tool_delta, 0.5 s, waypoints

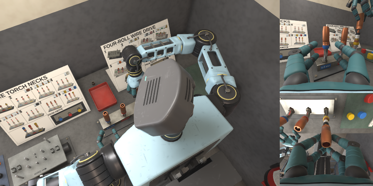R -16 837 478, 13 96 -23, 87 0 49, 21, tips 19 -19 130, 19 18 131, -19 5 130, -19 -6 130. L -173 959 336, -11 -22 97, 99 0 11, 42, tips 19 29 131, 19 -30 132, -19 -29 131, -19 29 131. Base. Camera 1079, -2 86 50, 100 2 0

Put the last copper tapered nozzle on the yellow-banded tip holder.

R505500513500500500485t500512496i500481493m500483491r500516491 L500500500500500500499t500500500i500500500m500500500r500500500 B500500500
